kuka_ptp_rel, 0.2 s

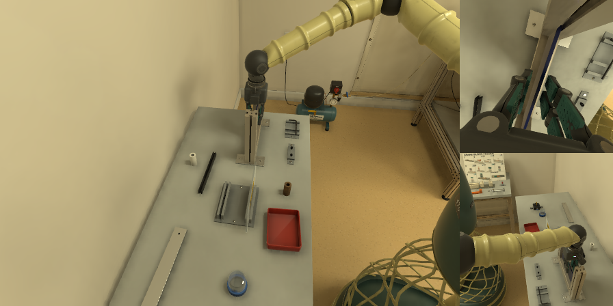R joints 115 50 50 97 104 68 -62, 782 -345 110, 1 0 -100, -98 -18 -1, 26. Torso joints 630. Base. Camera 530 510 799, 28 -65 -71, -93 -36 -3

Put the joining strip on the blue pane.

PTP_REL {A1 2.45, A2 0.22, A3 0.69, A4 -0.05, A5 1.61, A6 2.68, A7 -0.58}
